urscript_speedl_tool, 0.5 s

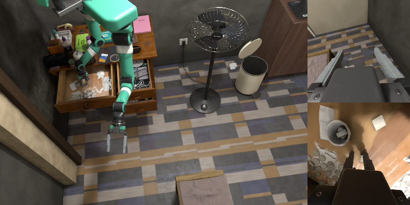R -694 1662 1238, -13 99 -4, 79 12 60, 23. L -310 1336 527, -10 48 -87, -99 0 11, 80. Base. Camera 2308, -6 85 53, 100 7 0

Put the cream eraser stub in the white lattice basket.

speedl(in_tool([-0.023, 0.013, -0.026, 0.08, -0.03, 0.00]), a=5) # right
rq_move(184) # right
speedl(in_tool([0.000, 0.000, 0.000, 0.00, 0.00, 0.00]), a=5) # left
rq_move(0) # left
set_base([0.000, 0.000, 0.000])
